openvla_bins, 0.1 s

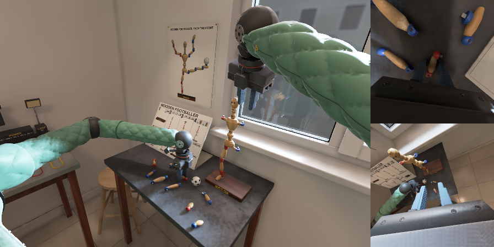R 182 -62 550, 14 68 72, 63 49 -59, 29. L -15 269 937, -2 92 39, 57 -31 76, 31. Camera 630, 2 -92 -39

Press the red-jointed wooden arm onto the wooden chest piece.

128 128 128 128 128 128 68 128 128 128 128 128 128 0
